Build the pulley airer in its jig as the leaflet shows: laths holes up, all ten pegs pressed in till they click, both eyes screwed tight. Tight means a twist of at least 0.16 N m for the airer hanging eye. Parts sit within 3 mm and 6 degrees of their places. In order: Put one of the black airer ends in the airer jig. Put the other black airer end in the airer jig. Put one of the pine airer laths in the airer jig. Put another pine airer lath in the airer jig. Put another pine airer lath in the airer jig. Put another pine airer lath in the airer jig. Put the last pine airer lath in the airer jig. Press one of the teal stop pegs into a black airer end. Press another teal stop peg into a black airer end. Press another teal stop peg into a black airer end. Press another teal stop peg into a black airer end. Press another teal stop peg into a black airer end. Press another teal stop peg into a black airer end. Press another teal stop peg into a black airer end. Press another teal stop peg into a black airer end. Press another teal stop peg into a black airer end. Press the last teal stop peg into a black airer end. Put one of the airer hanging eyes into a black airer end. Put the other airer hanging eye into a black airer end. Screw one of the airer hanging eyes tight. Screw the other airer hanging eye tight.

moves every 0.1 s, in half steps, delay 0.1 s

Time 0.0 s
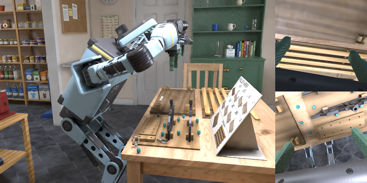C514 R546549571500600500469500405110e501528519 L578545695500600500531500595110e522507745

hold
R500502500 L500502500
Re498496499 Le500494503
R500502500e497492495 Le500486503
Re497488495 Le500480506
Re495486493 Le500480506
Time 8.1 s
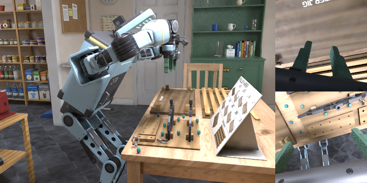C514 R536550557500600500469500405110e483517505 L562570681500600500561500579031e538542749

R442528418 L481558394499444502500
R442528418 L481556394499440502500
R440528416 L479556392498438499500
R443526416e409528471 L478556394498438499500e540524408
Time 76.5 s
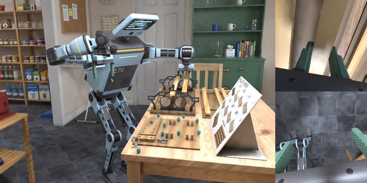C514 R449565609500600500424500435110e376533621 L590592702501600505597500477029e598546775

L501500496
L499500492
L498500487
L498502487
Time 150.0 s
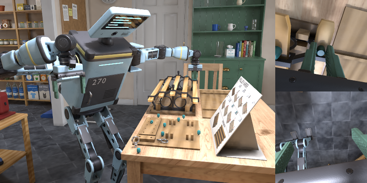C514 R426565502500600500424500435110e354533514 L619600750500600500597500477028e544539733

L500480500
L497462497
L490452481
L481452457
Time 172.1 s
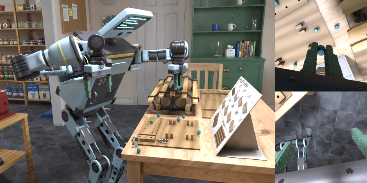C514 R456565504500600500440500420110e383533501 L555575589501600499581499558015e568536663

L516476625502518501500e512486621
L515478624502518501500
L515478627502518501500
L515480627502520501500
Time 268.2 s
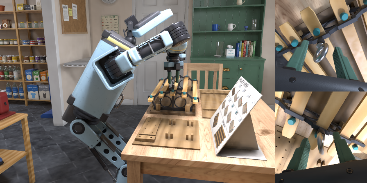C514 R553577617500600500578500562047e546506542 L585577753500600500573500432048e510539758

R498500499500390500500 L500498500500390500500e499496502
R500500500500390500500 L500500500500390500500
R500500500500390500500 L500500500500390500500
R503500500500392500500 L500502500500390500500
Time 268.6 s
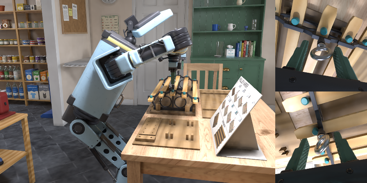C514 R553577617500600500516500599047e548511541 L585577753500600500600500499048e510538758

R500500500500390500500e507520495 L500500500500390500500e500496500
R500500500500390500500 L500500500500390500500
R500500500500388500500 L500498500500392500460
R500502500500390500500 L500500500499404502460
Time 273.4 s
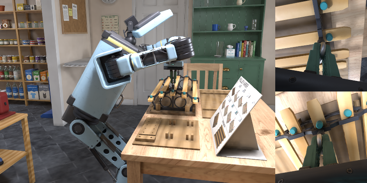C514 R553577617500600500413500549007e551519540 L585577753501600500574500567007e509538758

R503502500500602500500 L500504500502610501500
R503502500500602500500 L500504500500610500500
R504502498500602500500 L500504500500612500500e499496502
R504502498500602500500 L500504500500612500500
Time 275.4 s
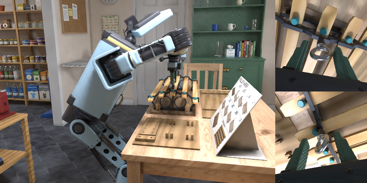C514 R553577616500600500519500598047e549512540 L585577753500600500600500510048e510539758

R500500500500392500500 L500498500500392500500
R502502501500390500500 L500502500499390502500
R502500501500388500500e507522498 L500500500500392500460e500496500
R500500500500390500500 L500500500500404500460
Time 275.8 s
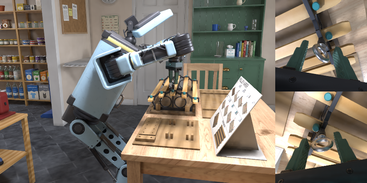C514 R553577617500600500441500581047e551518540 L585577753500600500560500580045e510539758

R498500499500392500460 L500498500500428500462
R500500500500404500460 L500500500500496500500
R500500500500430500460e503510500 L500502500500562500500
R499500502500498500500 L498504499500592500500
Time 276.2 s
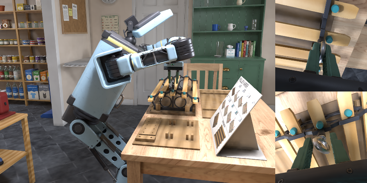C514 R553577617500600500402500518020e552522539 L585577753500600500538500593007e510538758

R502500501500562500500 L498504499500598500500
R502502501500592500500 L499502502500600500500
R503502500500598500500e493476502 L499502502499600502500e500496500
R503502500500598500500 L500502500500598500500
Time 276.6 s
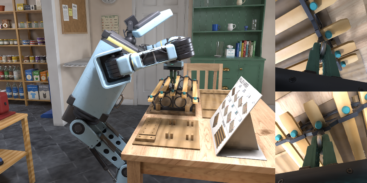C514 R553577617500600500418500558007e551518540 L585577753500600500590500544008e510538758

R503502500500600500500 L500502500500598500500
R504502498500598500500 L500504500502598501500
R504502498500598500500e490474505 L500504500500598500500
R504502498500600500500 L502504501500598500500e499498502
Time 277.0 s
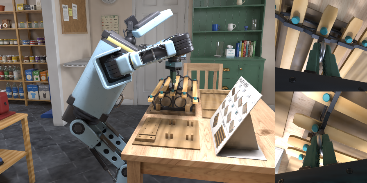C514 R553577617500600500477500597007e549513540 L585577753500600500596500473008e510539758

R504502498499600502500 L502504501500598500500
R504502498499598502500 L502502501500596500500
R504502498499598502500 L502502501500596500500
R503502497499600502500 L500502500501596498500e497496503
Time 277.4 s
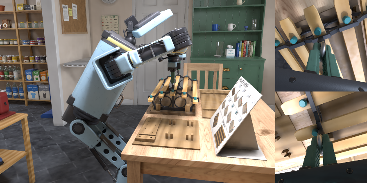C514 R553577617500600500549500587007e547508541 L585577753500600499553500415008e510539758

R503502497499598502500 L501502498501588498500
R503502497499598502500 L503502500500556500500
R503502497499592502500
R503502497499558502500
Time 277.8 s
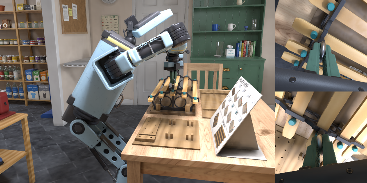C514 R553577617500600501594500533007e545503542 L585577753499600500504500400008e510538758

R503502497497522500500
hold
hold
R503502497497486500540 L501504498500486500540
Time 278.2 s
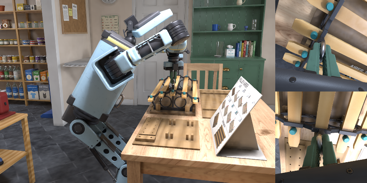C514 R553577617500600501599500516007e544502542 L585577753499600500504500400008e510538758

R503502497497466500500 L501504498500464500500
R501502498500434500500e507516498 L501504498500432500500
R500500500500404500500 L502500501501404498500
R499500502500392500500 L500498500501392498500e499496502
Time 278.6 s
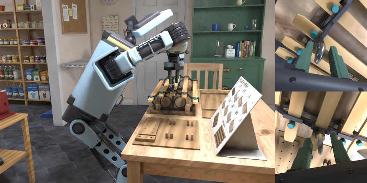C514 R553577616500600500586500551047e546506541 L585578753499600500540500408045e510539758

R500500500500390500500 L500500500500390500500
R500502500500392500500 L500500500500390500500
R500502500500390500500 L500500500500390500500
R500500500498390499500e507520498 L500498500500390500500e500496500
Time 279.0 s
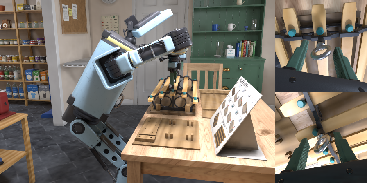C514 R553578617500600500520500598047e549513540 L585578753500600500595500468048e510539758

R500500500500390500500 L500500500500390500500
R500500500500390500500 L500500500500390500500
R500500500500392500500 L500500500500390500500
R500500500500390500500e506518500 L500500500500390500500
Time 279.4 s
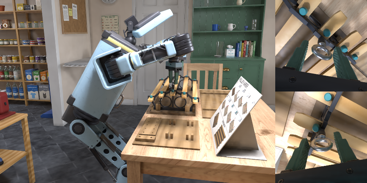C514 R553577617500600500440500580047e551518540 L585577753500600500587500549048e510539758

R500500500500392500460 L500502500500394500460
R500500500500404500460 L500500500500406500460e499496502
R500502500500432500460 L500500500500432500460
R500500500500498500469 L500500500498496499500
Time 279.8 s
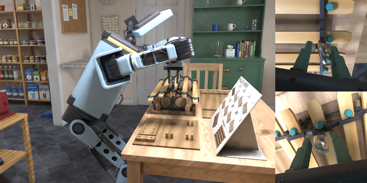C514 R553578617500600500402500518023e552522539 L585577753500600500531500595019e510538758

R500500500500562500500 L500500500500562500500
R501502498500592500500 L499504502500592500500
R501502498500598500500e493476502 L499504502500598500500
R502502501500598500500 L499504502502598501500
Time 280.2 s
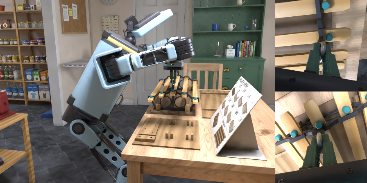C514 R553577617500600500419500558007e551518539 L585577753501600500568500573008e510539758

R502502501498598499500 L499504502502598501500e499496502
R500502500498598499500 L500504500502598501500
R500502500498594499500 L500504500502596501500
R500502500498596499500e490474505 L500504500500598500500
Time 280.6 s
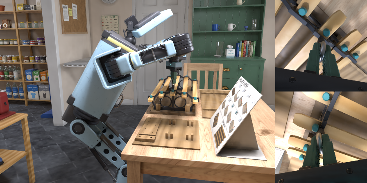C514 R553577617499600500470500595007e550515540 L585577753500600499598500518008e510538758

R500502500498596499500 L502504501500598500500e499498502
R500502500498596499500 L502504501500598500500
R500502500498596499500 L502504501501598498500
R500502500498596499500 L502504501501598498500
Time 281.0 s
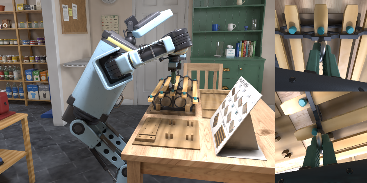C514 R553577617499600501550500587007e547509541 L585577753500600499580500440008e510538758

R500502500498594499500 L502504501501596498500
R498502499497596500500e485466511 L503504500501598498500e499496502
R500502497497588500540 L503504500501588498540
R500502500497540500500 L503504500501540498500
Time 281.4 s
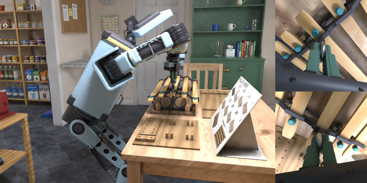C514 R553577617500600501595500532007e545503542 L584577753499600500520500402008e510538758

R500502500497484500500 L503502500500486500500
R501500498498436499500 L500500500500438500500
R501500498500404500500 L500500500500404500500
R500500500500392500500 L500500500500392500500
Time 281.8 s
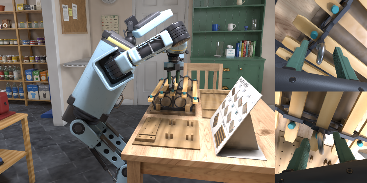C514 R553577616500600500586500551047e546506541 L585578753500600500540500408048e510539758

R502500501500390500500 L500500500500390500500e499496502
R502500501500390500500 L500500500500390500500
R500500500500390500500 L500498500500390500500
R500500500500390500500e507520495 L500500500500390500500
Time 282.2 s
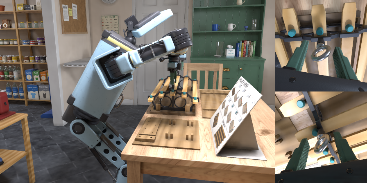C514 R553577617500600500530501595047e548511541 L585578753500600500591500458048e510538758

R500500500500390500500 L500500500500390500500
R500500500501390498500 L500500500500390500500e499496502
R500500500500390500500 L500500500500390500500
R500502500500392500500 L500500500500392500500
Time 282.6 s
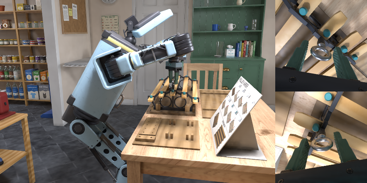C514 R553577617500600500440500580047e551518540 L585578753500600500587500549048e509538758

R499502502500394500460 L499502502499392502460
R500500500500404500460 L500500500500404500460
R500500500500430500460 L500500500500430500460e499496502
R500500500500496500466e498496499 L500500500500496500466
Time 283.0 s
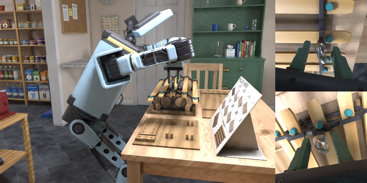C514 R553578617500600500402500518026e552522539 L585578753500600500531500595026e509539758

R500500500500564500500e496484499 L500500500500564500500
R501502498500594500500 L500504500502592501500
R503502500500598500500 L500504500502596501500
R503502500500596500500e493476505 L500504500500598500500
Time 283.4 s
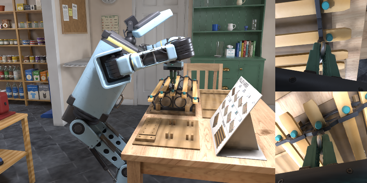C514 R553577617500600500419500558007e551519539 L585577753501600500568500573008e510539758

R503502500500596500500 L500504500499598502500
R503502500500600500500e496488502 L500504500502598501500e500494500
R503502500500600500500e492476506 L500504500500598500500
R503502500499598502500 L502504501500598500500
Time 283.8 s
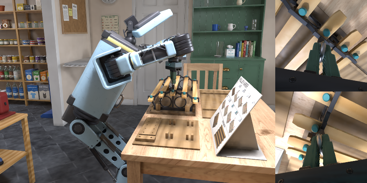C514 R553577617500600500478500598007e549514540 L585577753500600500600500510008e509538758

R503502500499598502500 L502504501500598500500
R504502498500598500500 L500504500500598500500
R503502497500600500500 L500502500501598498500
R503502497499600502500e488470505 L500504500501598498500
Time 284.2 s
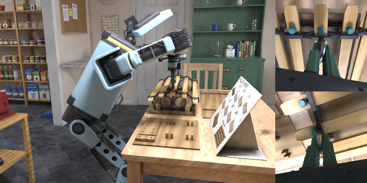C514 R553577617500600500549500587007e548509541 L585577753500600499580500440008e510539758

R504502498499598502500 L502504501500598500500
R503502500499598502500 L502504501500598500500
R501502498499590502500 L503502500500590500500e499496502
R501502498500558500500 L501502498500556500500
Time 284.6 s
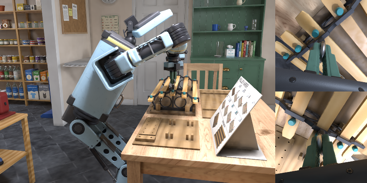C514 R553577617500600500595500533007e545503542 L585577753499600500519500402008e510538758

hold
R501502498499504502500
hold
hold
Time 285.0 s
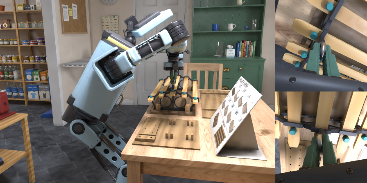C514 R553577617500600500599500516007e545502543 L585577753499600500504500400008e510538758

R501502498499486502540 L503504500500486500540
R501502498500464500500 L501504498500464500500
R501502498500432500500 L501504498500432500500
R500502500498406499500 L500502500501404498500
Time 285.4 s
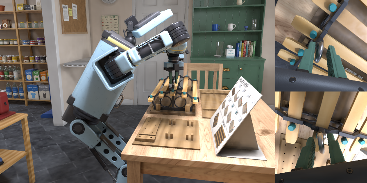C514 R553578616500600500590500544039e546505541 L585578753499600500531500405037e510539758

R500500500498394499500 L499500502501392498500
R500500500500390500500 L500498500500390500500e499496502
R500500500500392500500e508522497 L500500500500392500500
R500500500500390500500 L502500501500390500500
